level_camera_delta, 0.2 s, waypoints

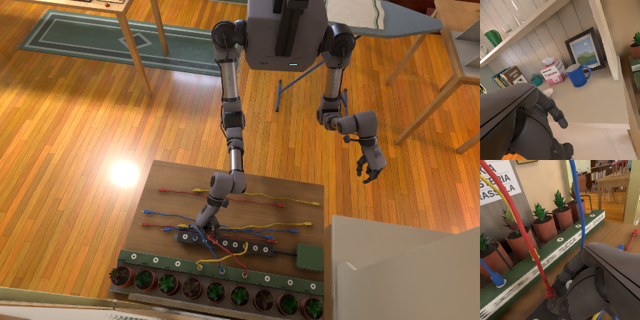R -67 1101 261, 34 69 -64, -93 12 -36, 0, tips 17 35 124, 21 56 125, 5 45 63, -12 43 56, -28 40 51. L 517 977 473, -2 97 -25, -47 21 86, 11, tips 15 -28 124, 22 -65 126, 5 -43 74, -11 -40 66, -27 -38 59. Base. Camera 1158, 3 87 48, 100 -3 0

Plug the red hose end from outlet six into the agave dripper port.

R503509502501500500499t503521491i498479490m500499500r500500500l500500500 L501500500500500500499t500500500i499501500m500500500r500500500l500500500 B500500500
